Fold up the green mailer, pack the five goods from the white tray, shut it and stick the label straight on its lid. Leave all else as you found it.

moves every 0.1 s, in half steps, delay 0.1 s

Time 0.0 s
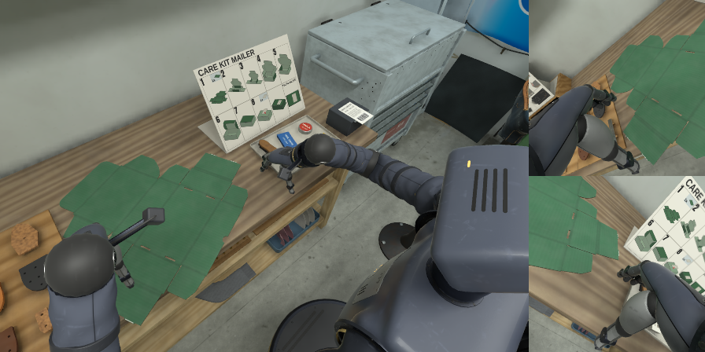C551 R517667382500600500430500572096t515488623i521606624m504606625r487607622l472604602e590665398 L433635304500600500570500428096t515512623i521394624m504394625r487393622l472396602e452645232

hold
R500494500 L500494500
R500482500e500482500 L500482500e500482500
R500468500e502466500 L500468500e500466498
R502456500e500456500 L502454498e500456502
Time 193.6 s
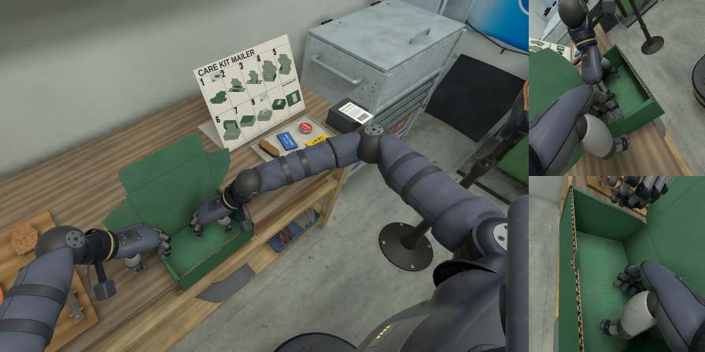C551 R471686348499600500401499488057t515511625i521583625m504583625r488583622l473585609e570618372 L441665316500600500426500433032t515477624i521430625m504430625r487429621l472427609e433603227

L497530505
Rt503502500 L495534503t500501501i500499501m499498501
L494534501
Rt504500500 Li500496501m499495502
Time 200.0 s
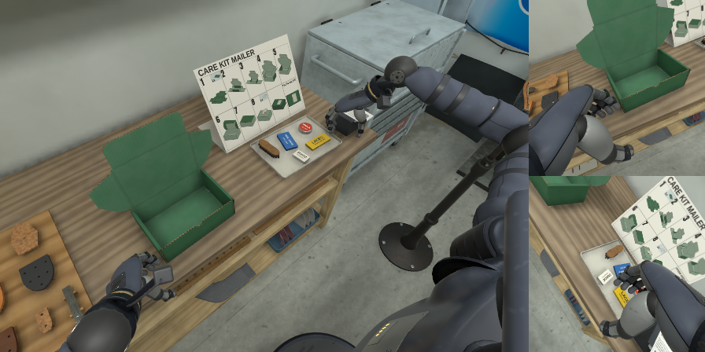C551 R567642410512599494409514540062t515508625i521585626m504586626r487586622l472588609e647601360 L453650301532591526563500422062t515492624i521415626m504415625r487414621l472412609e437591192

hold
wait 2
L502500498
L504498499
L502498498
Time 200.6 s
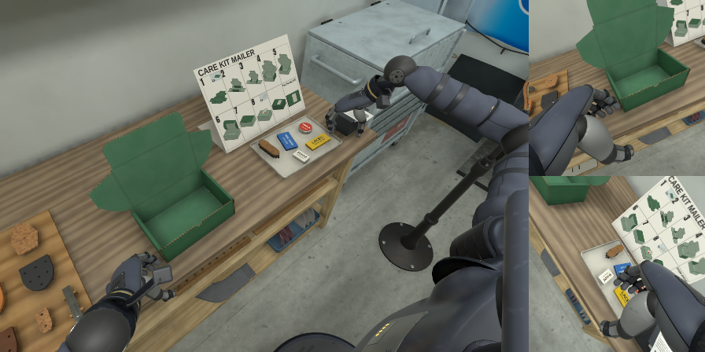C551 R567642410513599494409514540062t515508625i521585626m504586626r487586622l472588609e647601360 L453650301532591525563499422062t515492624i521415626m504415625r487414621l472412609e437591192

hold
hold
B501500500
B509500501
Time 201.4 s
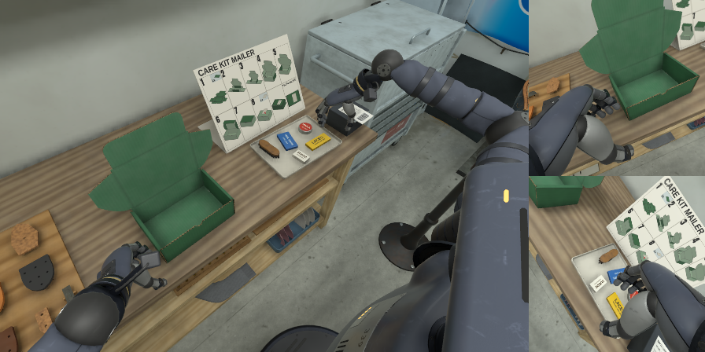C551 R557642419512599495409513539062t515508625i521585626m504586626r487586622l472588609e640601367 L445650308532591526564500423062t515492624i521415626m504415625r487414621l472412609e431591198

B548501509
R505496495 B538500505
B523500503
hold
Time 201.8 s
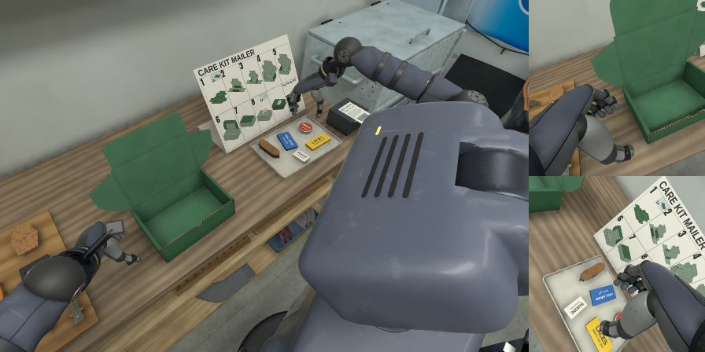C551 R539643433513599494408514537062t515508625i521585626m504586626r487586622l472588609e622601384 L429651320532591526565499424062t515492624i521415626m504415625r487414621l472412609e418591209

hold
hold
hold
hold
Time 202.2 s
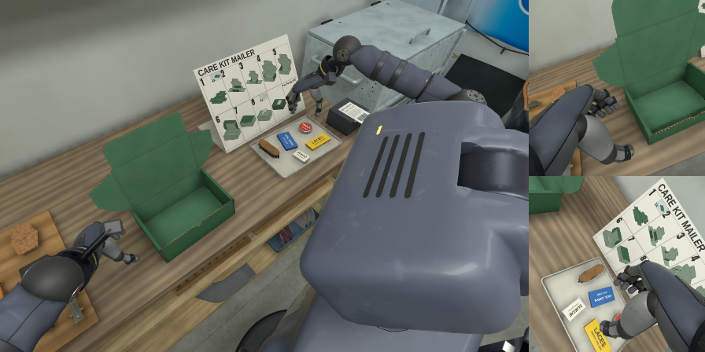C551 R538642432512599495408513536062t515508625i521585626m504586626r487586622l472588609e620601385 L429650319531591527566500425062t515492624i521415626m504415625r487414621l472412609e417591209

hold
hold
hold
hold
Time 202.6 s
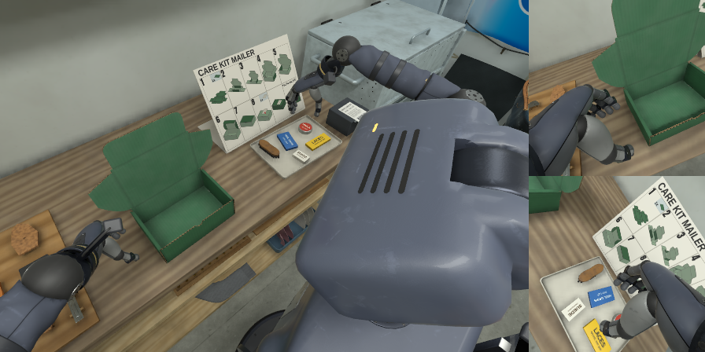C551 R538642433513599495408514536062t515508625i521585626m504586626r487586622l472588609e621601385 L429650320531591526565499424062t515492624i521415626m504415625r487414621l472412609e417591210

hold
Ri500501500
Rt500496500i500505500m500502500r500496499
Rt500489500i501512500m501509500r500480492l502487501
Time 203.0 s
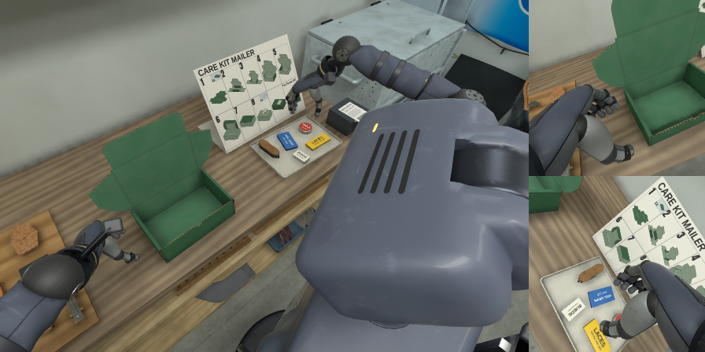C551 R538642433513599495408514537063t515508625i521586626m504586626r487586622l472588609e621601385 L429650320531591526565499424062t515492624i521415626m504415625r487414621l472412609e417591210

Rt500483499i502514500m502515500r501460473l505462492
Rt500484498i502512499m502517500r502462456l507452466
Ri502508498r500479456l504469453
Rr501495475l500492465
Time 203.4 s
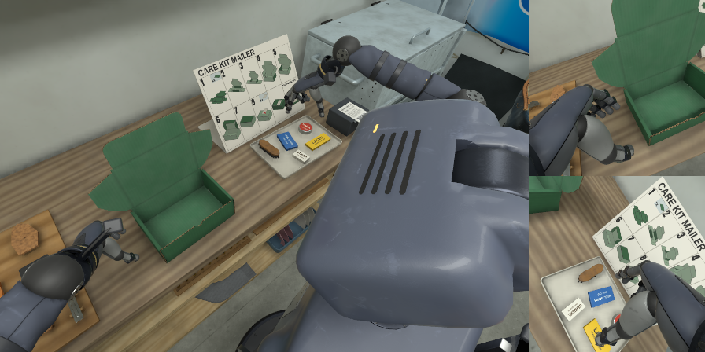C551 R538642433513599495408514537096t515490623i523603625m506603626r488542584l479540587e621601385 L429650320531591526565499424062t515492624i521415626m504415625r487414621l472412609e417591210

Rr501499494
Rr501500498l501500497
Ri500503499l501500498
Rr500500498
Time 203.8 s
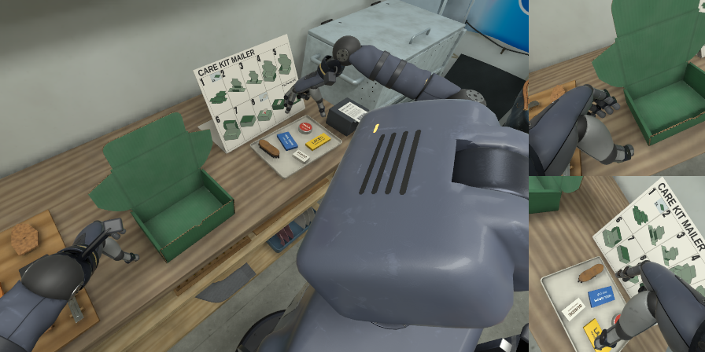C551 R538642433513599495408514537096t515488623i524603625m506606626r490540568l478538562e621601385 L429650320531591526565499424062t515492624i521415626m504415625r487414621l472412609e417591210

Rr500500498l501500498
Rl500500498
hold
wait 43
R494504499500494500500t500501501i500499501m500499500
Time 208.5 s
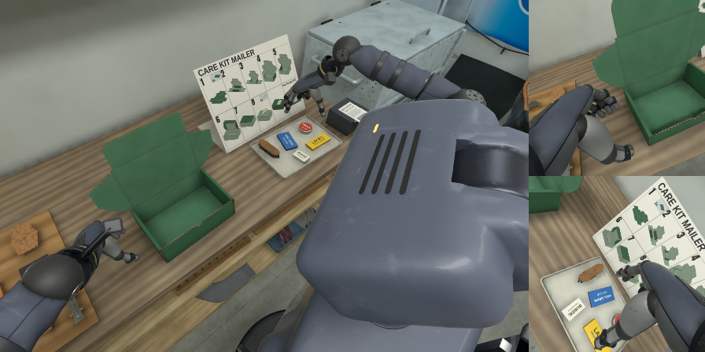C551 R538642433513599495408514537096t515488623i524606624m506606626r490540566l478539559e621601385 L429650320531591526565499424062t515492624i521415626m504415625r487414621l472412609e417591210

R488510499500486502500t500504501i500496501m500496499
R482516500499476504500t500508502i500498501m500499500
R477520501499470504500t500515503i500497501m500497501r500500498l501501499
R475522501499468504500t500504501m500498500r500500501l501500500
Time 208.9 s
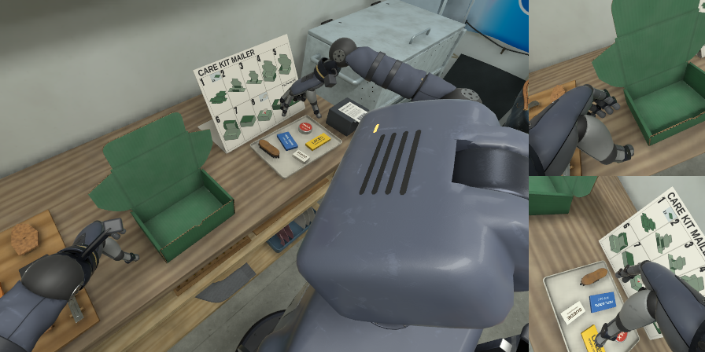C551 R535645433511599496404512524095t515493624i524603625m506604625r490540566l478539559e619602386 L429650320531591526565499424062t515492624i521415626m504415625r487414621l472412609e417591210

R473522500499468504500t500509502i500493502m500492500r500500499l500500499
R473522500499466504500t500496499i500498500m500499500r500500501l500500501
R473522500499466506500t500497499i500495499m500496500
R473522500499468506500t500495498i500495499m500496500
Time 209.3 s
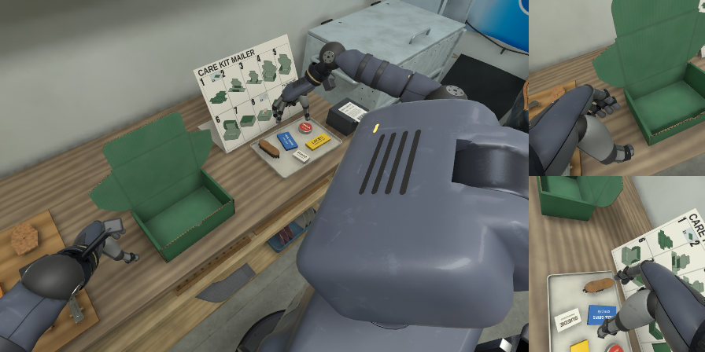C551 R529650433509600498400509498083t515500626i524597627m506599626r490540565l479539559e613602390 L429650320531591526566499424062t515492624i521415626m504415625r487414621l472412609e417591210

R473524500501468504500t500503499i500496499m500492500
R474522499501466504500t500502500i500497500m501496500
R473522500499466504500t500506500i500496500m501495500
R473522500499466504500t500503500i500496500m500496500
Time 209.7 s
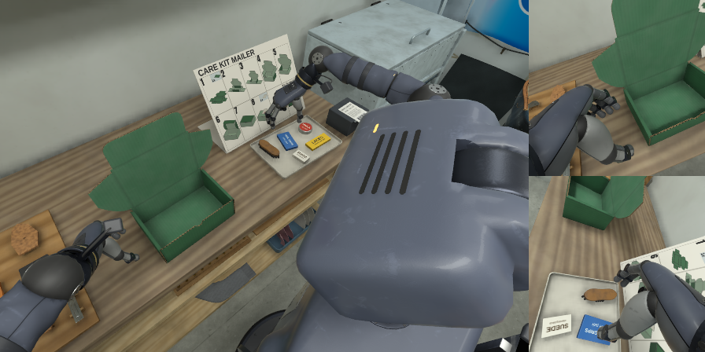C551 R523655433506600500404506473077t515500625i524592626m506592626r490540566l479539560e606604394 L429650320531591526566499424062t515492624i521415626m504415625r487414621l472412609e417591210

R473522500499466504500t500506500i500496500m500495500e455502517
R475522501499468504500t500508500i500496500m500495500e456504513
R475522501499468504500t500506500i500496500m500495500
R473524500499468504500t500502500i500496500m500495500
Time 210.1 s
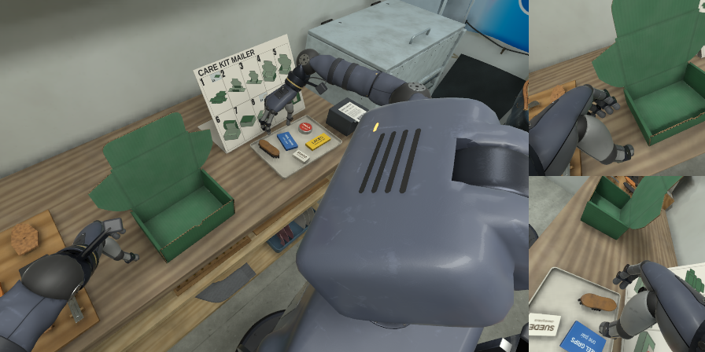C551 R518660433503600500413503450063t515508625i524586626m506586626r490540566l479539560e596606397 L429650320531591526565499424062t515492624i521415626m504415625r487414621l472412609e417591210

R475522501499468504500t500502500i500496500m500495500
R480516500499474504500i500496500m500496500
R486510499500482502500t500502500i500496500
Rt500503500
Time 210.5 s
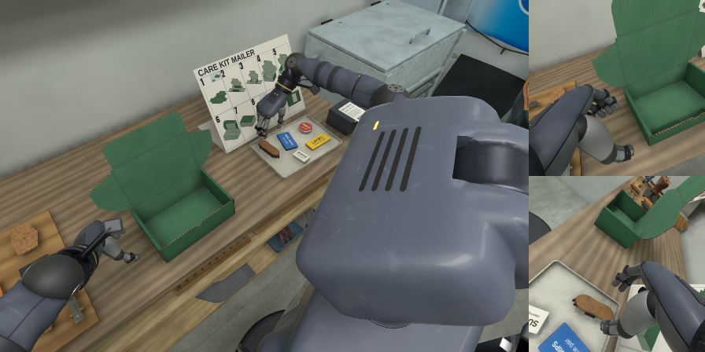C551 R512664433500600499426500433055t515510625i524581626m506580626r490540566l479539560e585609400 L429650320531591526566499424062t515492624i521415626m504415625r487414621l472412609e417590210

R498502500
Rt500500499m500499500
Rt500507499i500495499m500495499r500500499l500500499
R500502500t500502500i500499500m500500499r500499500l501500500
R502514500i500501500m500501500r500500501l501500500
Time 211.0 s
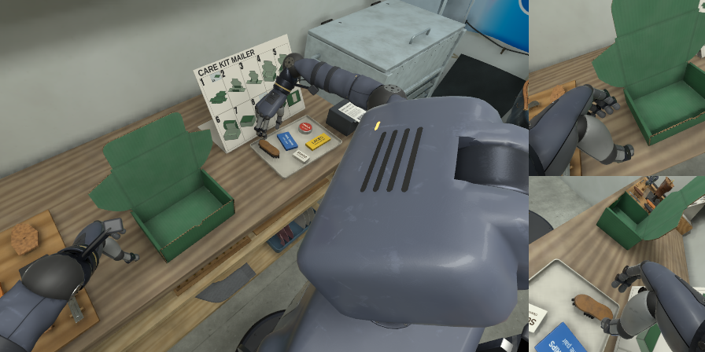C551 R512664433500600500428500431049t515514624i524578625m506578626r490540566l479539559e583609400 L429650320531591526565499424062t515492624i521415626m504415625r487414621l472412609e417590210

R502530502502500500500r500500501
R500550502
R500564502
R500560502e490520498
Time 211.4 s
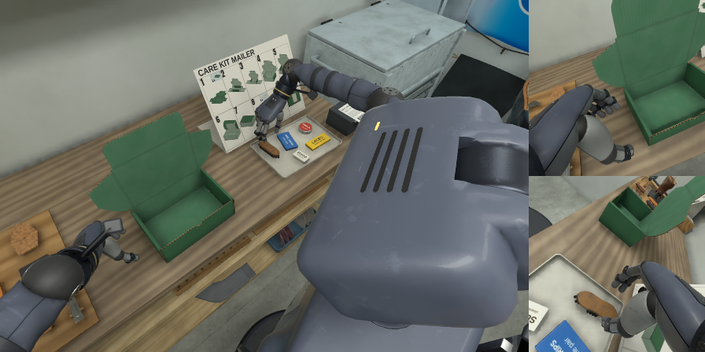C551 R512671434500600500427500431049t515515625i524579625m506579625r490540566l479539560e583612400 L429650320531591526565499424062t515492624i521415626m504415625r487414621l472412609e417590210

R500546502e490512500
R500534500
R500528498
R500516498
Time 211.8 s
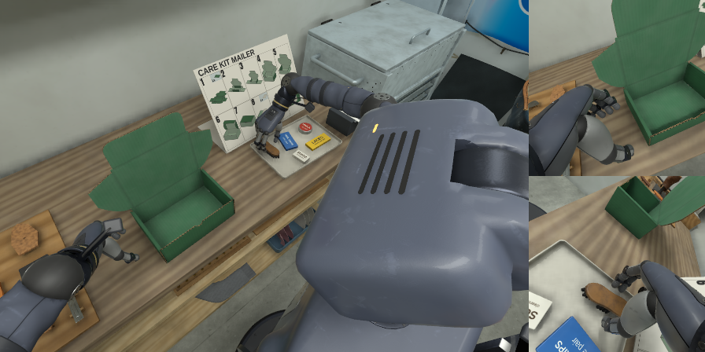C551 R512682434500600500428500431049t515514625i524579625m506579625r490540566l479539560e580616400 L429650320531591526565499424062t515492624i521415626m504415625r487414621l472412609e417591210

R500504500
hold
Rt500505500i500496500m500495500
Rt500506500i500495500
Rt500506500i500495500m500495500
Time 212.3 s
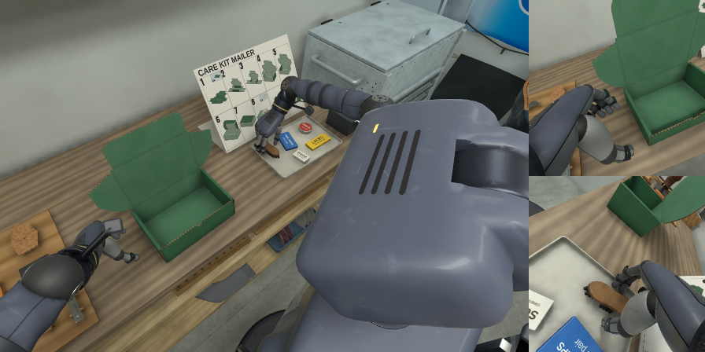C551 R512684434500600500428500431047t515515625i524578625m506578626r490540566l479539560e580617399 L429650320531591526565499424062t515492624i521415626m504415625r487414621l472412609e417591210

Rt500505500i500495500m500495500
Rt500505500i500495500m500495500
Rt500505500i500495500m500495500
Rt500505500i500495500m500494500
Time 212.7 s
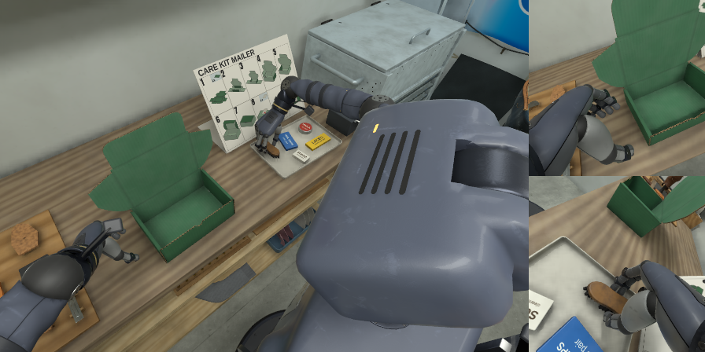C551 R512684434500600500428500431033t515523625i524571625m506571626r490540566l479539560e580617399 L429650320531591526565499424062t515492624i521415626m504415625r487414621l472412609e417591210

Rt500502500i500499500m500499500
Rt501510497i500496499m500496498r500500498l500500499
Rt501519495i499493498m500493497r500500497l500500497
Rt502523493i499490497m499490496r500500497
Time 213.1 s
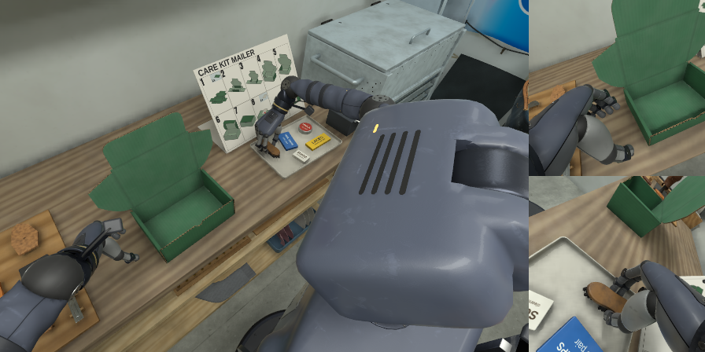C551 R512684434500600500428500431029t515525625i524569626m507569626r490540565l479539559e580617399 L429650320531591526565499424062t515492624i521415626m504415625r487414621l472412609e417591210

Rt502521494r500500497l500500497
Rt502522494i499489497m499488496r500500497
Rr500500497l501501498
Rm500489496r500500497l501501498
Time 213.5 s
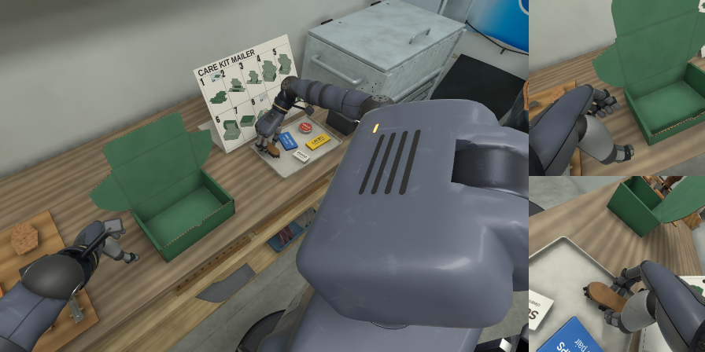C551 R512684434500600500427500431028t515525624i524568625m506568625r490540561l479539555e580617399 L429650320531591526565499424062t515492624i521415626m504415625r487414621l472412609e417591210

R500496500
R500478500r500501497l500500498
R500456500
R500432500
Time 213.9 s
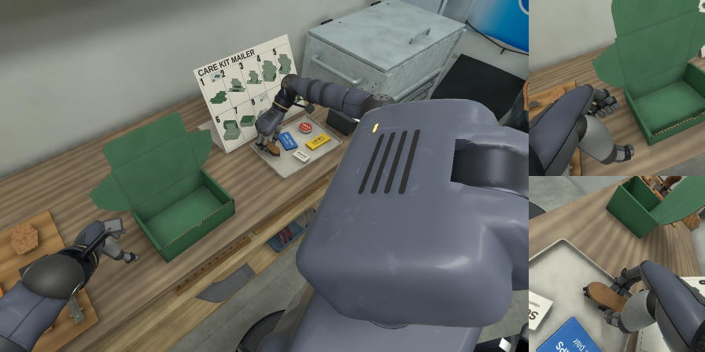C551 R512681434500600500428500431028t515525624i524568625m506568625r491540558l479540553e581616399 L429650320531591526565499424062t515492624i521415626m504415625r487414621l472412609e417591210

R501420496r499501499l500501499
R495426487
R485440472e516470499
R474452450i498489497r500501499l500501499
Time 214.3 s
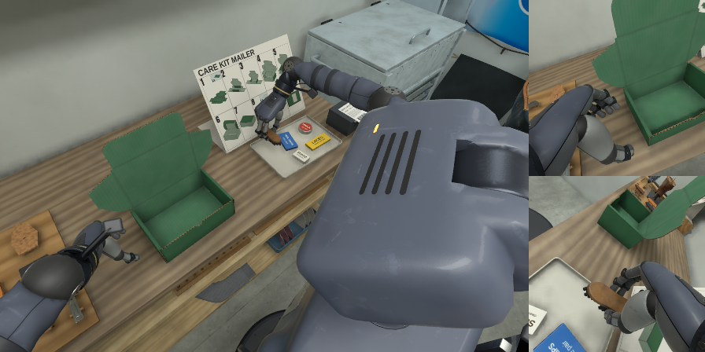C551 R511665432500600501428500431028t515525624i524568625m506568625r490541557l479541552e584611400 L429650320531591526565499424062t515492624i521415626m504415625r487414621l472412609e417591210

R464458427
R460462416
R457466413
R455470413500502502500e502484500
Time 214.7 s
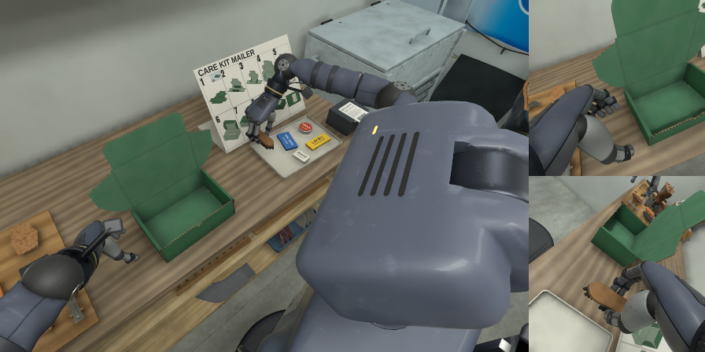C551 R503656416500600501428501431028t515526624i523568625m506568625r490542556l478542551e588606399 L429650320531591526565499424062t515492624i521415626m504415625r487414621l472412609e417591210

R453474414
R446478417
R437484421
R429492428
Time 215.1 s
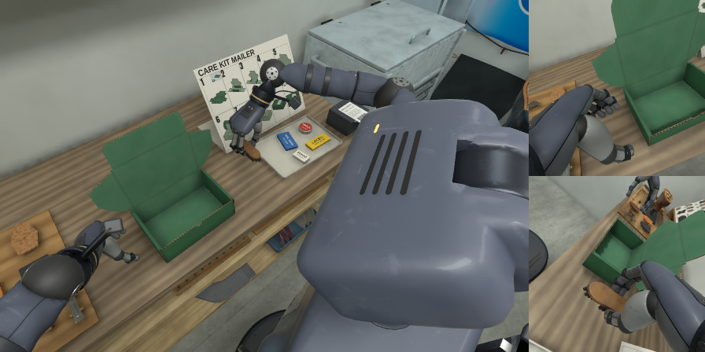C551 R492651397500600501427500432028t515526624i523568625m506568625r490542556l478542551e586604400 L429650320531591526565499424062t515492624i521415626m504415625r487414621l472412609e417591210

R425498431e435494507
R422502434e428492503
R421502440e424496500
R424506445e425500496
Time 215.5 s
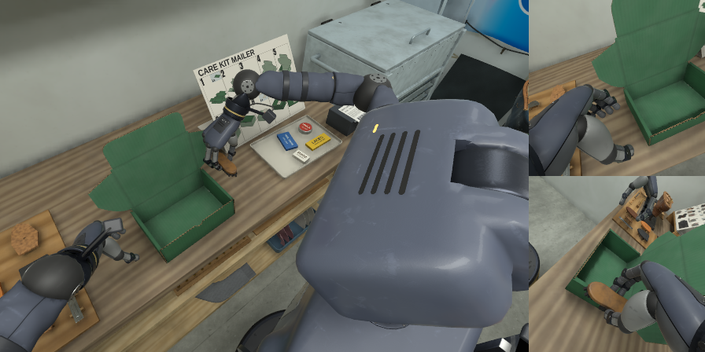C551 R475651382500600501427500432028t515526624i523568625m506568625r490542556l478542551e572603401 L429650320531591526566499424062t515492624i521415626m504415625r487414621l472412609e417591210

R429510448e430502491
R447518460e448504493
R467530475
R484552488
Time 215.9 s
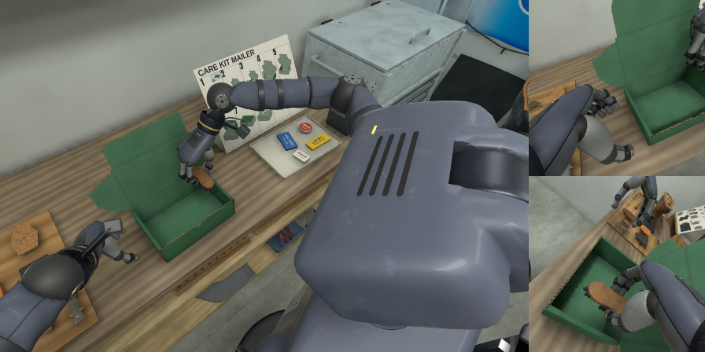C551 R462654372500600501427500432028t515526624i523568625m506568625r490542556l478542551e557603400 L429650320531591526565499424062t515492624i521415626m504415625r487414621l472412609e417591210

R495574495
R500590498
R500592500e493542494
R500576500e495530495
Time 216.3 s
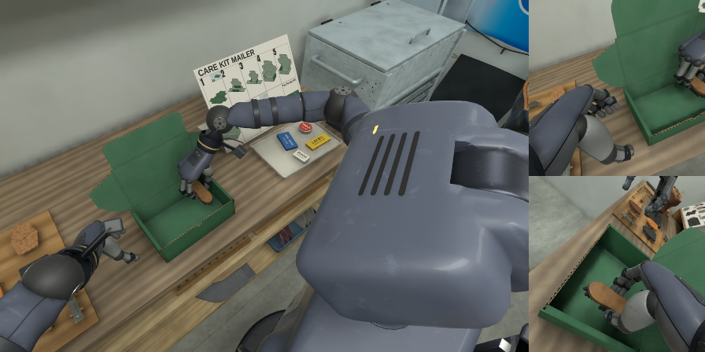C551 R460671371500600500427500432028t515526624i523568625m506568625r490542556l478542551e554611399 L429650320531591526565499424062t515492624i521415626m504415625r487414621l472412609e417591210

R500554500
R502540500
R502528500
R502516500
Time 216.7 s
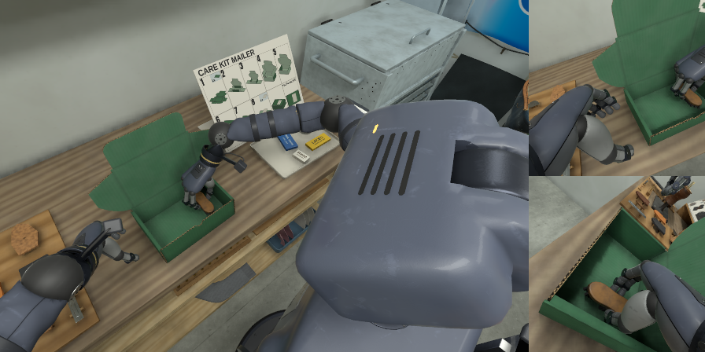C551 R460683371500600500427500432028t515526624i523568625m506568625r490542556l478542551e553617397 L429650320531591526566499424062t515492624i521415626m504415625r487414621l472412609e417591210

hold
hold
hold
R500500500498502500500t501511497i500494499m500494498
R498496500t501500500i500499500m500499500
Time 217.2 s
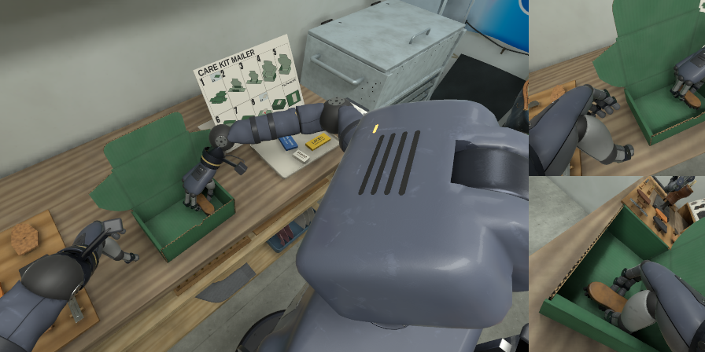C551 R460684371500600500427500432028t515525624i523568625m506568625r490542556l478542551e553618397 L429650320531591526565499424062t515492624i521415626m504415625r487414621l472412609e417591210

R500478500498500500500t500499500i500502500m500501500
R500452500t500498500i500503500m500503500
R500424500t500497500i500504500m500504500
R500404500t500495500i500505500m500505500r500499502l500499501e507450508
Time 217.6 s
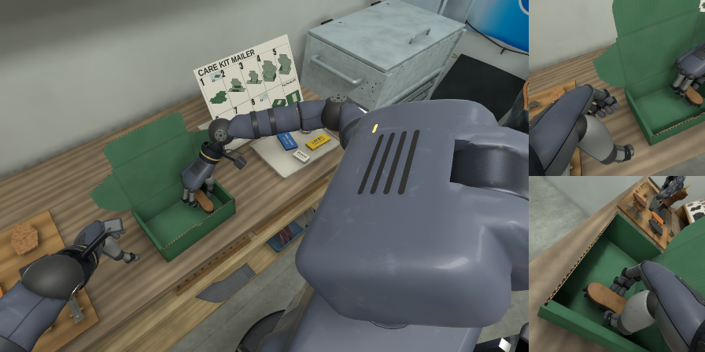C551 R460677371500600499427499432033t515523625i524571625m507570626r490542556l478542551e553616398 L429650320531591526565499424062t515492624i521415626m504415625r487414621l472412609e417591210

R502402500t500497500i500502500r500497503l501498505e503444507
R506414501t500498500i500501500r500499506l500499503
R518436510500502498500r500500504l501498503
R532456523500504500500t500498500i500502500m500502500r500499503l501498503
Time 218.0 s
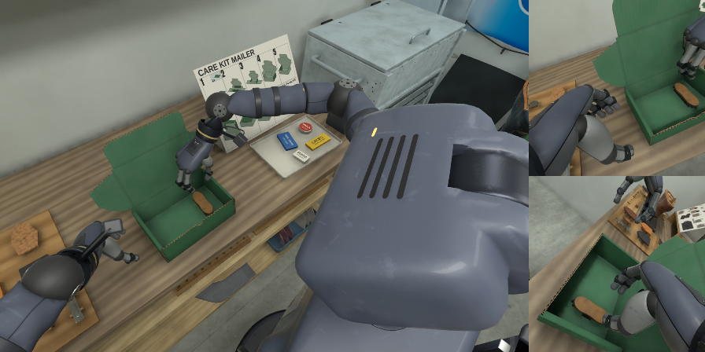C551 R461657372500600500426499432041t515519625i524574625m507575626r490540561l478540555e555606399 L429650320531591526565499424062t515492624i521415626m504415625r487414621l472412609e417592210

R553474540500506500500r500500502
R570486554498508500500t500497500i500503500m500503500r500500502l500500502
R579492560498508500500r500500502l500500502e583496505
R585496563500508500500t500497500i500503500m500502500r500500502e586494500
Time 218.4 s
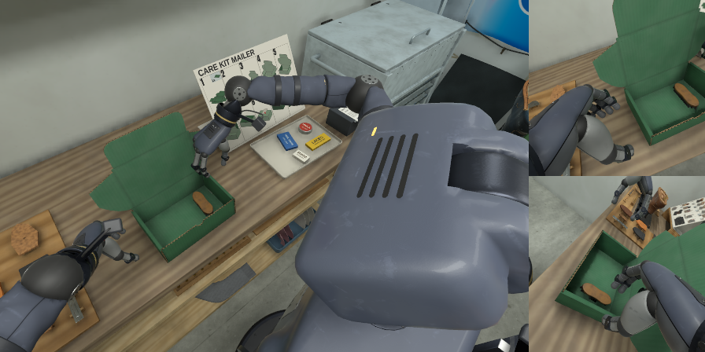C551 R474652381500600499423499436046t515517625i524577625m507577626r490540564l479539558e567604401 L429650320531591526565499424062t515492624i521415626m504415625r487414621l472412609e417591210

R584496565500510500500e585498495
R584502569500510498500t500497500i500503500m500503500l500501501e578502490
R578506574500510498500r500500501e570504488
R574512577500510500500t500497500i500503500m500503500e558504488
